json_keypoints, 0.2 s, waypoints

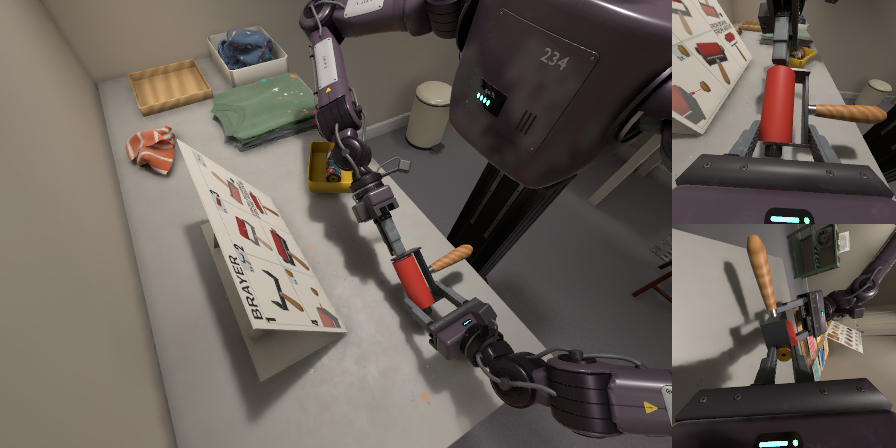R 333 38 135, 0 87 -50, 14 49 86, 20. L 320 133 80, 0 -90 -43, -100 0 0, 65. Camera 604 258 669, -30 -50 -81, -87 49 1
{"right": {"points": [332.7, -66.5, 194.3, 330.1, 27.6, 117.2, 335.9, 47.5, 151.9]}, "left": {"points": [320.7, 241.2, 131.8, 278.0, 133.0, 80.4, 362.6, 132.8, 80.1]}}

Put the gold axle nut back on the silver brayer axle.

{"right": {"points": [332.2, -66.0, 193.6, 323.5, 25.2, 111.4, 343.2, 50.5, 155.4]}, "left": {"points": [321.0, 241.4, 132.1, 298.0, 132.5, 81.9, 342.8, 132.3, 81.8]}}
